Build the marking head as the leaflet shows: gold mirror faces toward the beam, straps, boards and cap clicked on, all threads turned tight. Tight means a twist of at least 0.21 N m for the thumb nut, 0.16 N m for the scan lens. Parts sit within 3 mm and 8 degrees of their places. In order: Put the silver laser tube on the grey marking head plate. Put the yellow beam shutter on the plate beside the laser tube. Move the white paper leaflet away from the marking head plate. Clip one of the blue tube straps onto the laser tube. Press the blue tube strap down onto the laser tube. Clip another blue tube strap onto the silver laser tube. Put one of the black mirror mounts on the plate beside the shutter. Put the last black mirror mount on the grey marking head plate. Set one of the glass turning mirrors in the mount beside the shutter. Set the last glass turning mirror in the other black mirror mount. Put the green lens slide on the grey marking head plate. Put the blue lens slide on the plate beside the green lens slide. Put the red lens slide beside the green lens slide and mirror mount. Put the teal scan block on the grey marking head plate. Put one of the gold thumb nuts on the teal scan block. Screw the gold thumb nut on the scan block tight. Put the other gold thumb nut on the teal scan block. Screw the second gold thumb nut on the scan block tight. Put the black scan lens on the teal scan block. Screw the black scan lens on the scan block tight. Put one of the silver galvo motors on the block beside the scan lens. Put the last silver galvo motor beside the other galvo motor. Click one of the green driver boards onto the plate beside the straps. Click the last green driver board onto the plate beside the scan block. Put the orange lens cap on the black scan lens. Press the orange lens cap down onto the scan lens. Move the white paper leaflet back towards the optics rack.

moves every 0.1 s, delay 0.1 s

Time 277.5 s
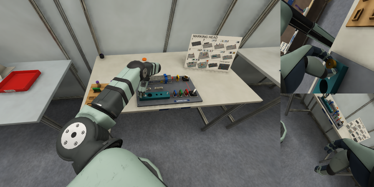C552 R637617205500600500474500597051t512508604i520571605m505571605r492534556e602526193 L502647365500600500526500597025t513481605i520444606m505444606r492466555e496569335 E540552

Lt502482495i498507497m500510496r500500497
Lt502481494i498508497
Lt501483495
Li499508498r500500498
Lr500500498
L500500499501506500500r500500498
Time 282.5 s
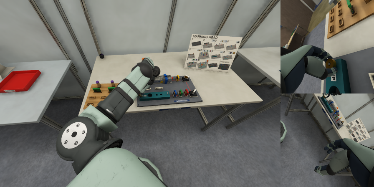C552 R637617205500600500474500597051t512508604i520571605m505571605r492534556e602526193 L502648365500600500579501561024t514480604i521444605m505443606r492464547e502569332 E540552

Lt500501500m500499500
Lt500502500i499498500m500498500
L499500499501490500500t499505500i499495499m500494499r500501502e490494504
L499501499500478500500t499507500i499491499m500491499r500501504
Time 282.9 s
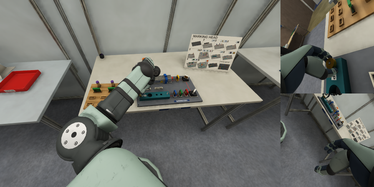C552 R637617205500600500474500597051t512508604i520571605m505571605r492534556e602526193 L503648365500600500578500562028t514482604i521441606m505441606r492464547e502568331 E540552

L498500499500462500500i499491499m500493499r500502506
L497500500500449499500i499496500m500497500r500501505
L497499500500443499500t499501500r500501504
L497499499500442500500i500502500r500500503
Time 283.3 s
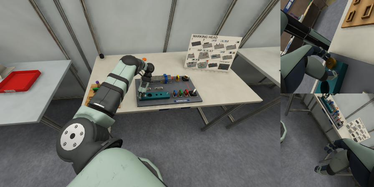C552 R637617205500600500474500597051t512508604i520571605m505571605r492534556e601526193 L502648365500600500528500596042t513488604i520432605m505433605r492466553e488565338 E540552

L498499498500441500500i500501500
L500499498501441499500
L500499499501442499500
L499499499500442500500e467471494
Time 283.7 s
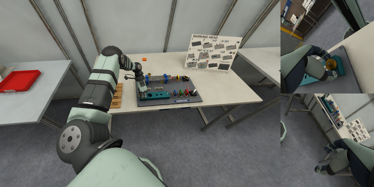C552 R637617205500600500474500597051t512508604i520571605m505571605r492534556e602526193 L503648365500600500445500584042t513488604i520434605m505434605r492466555e472556340 E540552

L498499499500441500500
L498499499501442500500
L499499500501442499500
L499499500501442499500
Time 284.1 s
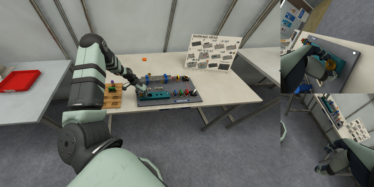C552 R637617205500600500474500597051t512508604i520571605m505571605r492534556e602526193 L502648364499600500401499513042t513488604i519434605m505434605r492466555e459544337 E540552

L499500500500441500500e499482491
L499500500500441500500
L500499500501447500500
L501498500501454500500
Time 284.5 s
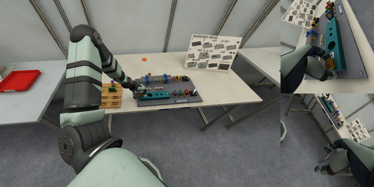C552 R637617205500600500474500597051t512508604i520571605m505571605r492534556e602526194 L502648365500600499425499433042t513488604i519434605m505434605r492466555e457537334 E540552

L500499500501457500500
L500499500501458500500
L500499500500459500500
L500499500500458500500
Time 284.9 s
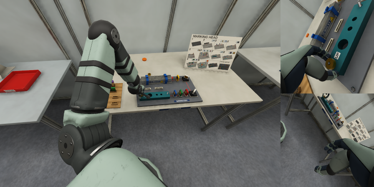C552 R637617205500600500474500597051t512508604i520571605m505571605r492534556e602526194 L502647365500600500479500402042t513488604i519434605m505434605r492466555e473533331 E540552

L500500500500452500500
L500501500500446500500
L499501500500442500500
L499501500500441501500
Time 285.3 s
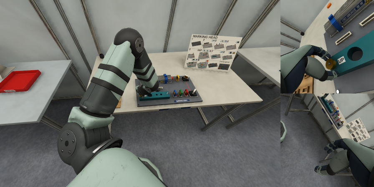C551 R637617205500600500474500597051t512508604i520571605m505571605r492534556e601526194 L502647365500600500548500412042t513488604i519434605m505434605r492466555e491537327 E540552

L499501500500441501500
L499500499500441500500
L498500499500441500500
L498500499500441500500
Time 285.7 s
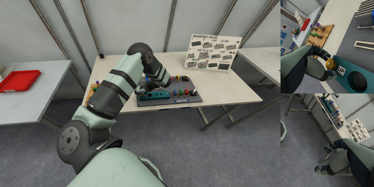C552 R637617205500600500474500597051t512508604i520571605m505571605r492534556e601526194 L502647365500600500598500480042t513488604i519434605m505434605r492466555e499548328 E540552

L499501498500441499500e511535503
L499501498500441499500e506531503
L499499499500442499500
L499499499500444499500
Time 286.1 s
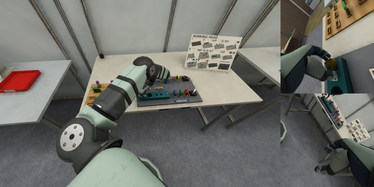C552 R636617205500600500474500597051t512508604i520571605m505571605r492534556e601526193 L502648365500600501578500562042t513488604i519434605m505434605r492466555e502561330 E540552

L498500499500453499500e482518512
L498500499499466500500e481505511
L498499499499482500500
hold
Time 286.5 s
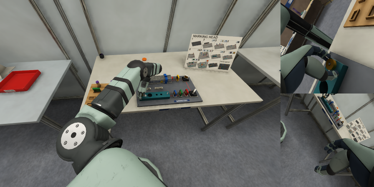C552 R637617205500600500474500597051t512508604i520571605m505571605r492534556e602526193 L502648365499600500528500596042t513488604i519434605m505434605r492466555e496568335 E540552

hold
hold
Lt500498501i500501501m500502500
Lt500495501i500504501m500505500
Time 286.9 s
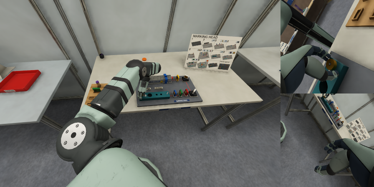C552 R637617205500600500474500597051t512508604i520571605m505571605r492534556e601526193 L502647365499600500526500596042t513488604i519434605m505434605r492466555e495568335 E540552

Lt500495500i500505500m500505500
Lt500495500i500506500m500505500
Lt500495500i500506500m500505500
Lt500496500i500505500m500505500
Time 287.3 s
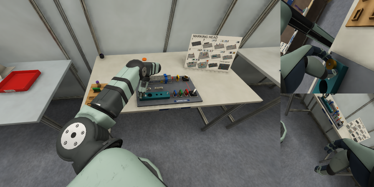C552 R637617205500600500474500597051t512508604i520571605m505571605r492534556e601526193 L502648365500600500527500596030t513482605i519439606m505440605r492466555e495568335 E540552

Lt500500499i500506500m500505500
Li500506500m500505500
Lt500501500i500501500m500505500
Lt500494499i500503499m500502499
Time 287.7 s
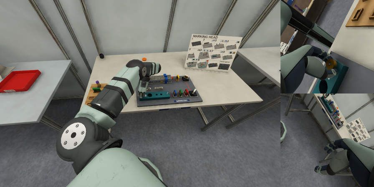C552 R637617205500600500474500597051t512508604i520571605m505571605r492534556e601526193 L502648365499600500527500596025t513483604i520445606m505445606r492466555e495568335 E540552

Lt501484497i499507498m500505498r500500498
Lt502480495i499509497m500506496
Lt502483495r500500497
Lt502483496i499510497m500508497
